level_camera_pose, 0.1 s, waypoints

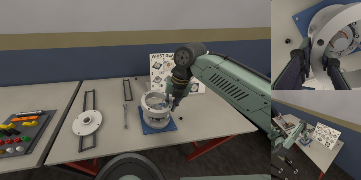R 170 356 281, 1 100 -1, -96 1 28, 17. Base. Head -8 42. Camera 487, 0 67 74, 100 0 0
R543589320501600499404501528017 B500500500 E500500

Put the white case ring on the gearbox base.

R546589320500600500402500522000 E501500
